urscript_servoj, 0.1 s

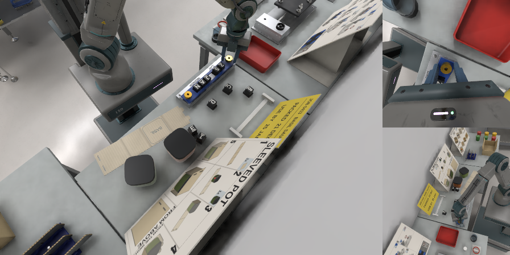R joints -41 23 17 108 -8 50 117, 330 386 46, -1 0 -100, 82 58 0, 37. Torso joints 429. Camera 676 -112 670, -31 27 -91, 65 76 1
servoj([-0.7161, 0.4029, 0.2991, 1.8814, -0.1413, 0.8784, 2.0391])
rq_move(168)
set_torso([0.429])

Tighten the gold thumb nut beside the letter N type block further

servoj([-0.7108, 0.3870, 0.3023, 1.8750, -0.1350, 0.9002, 2.0277])
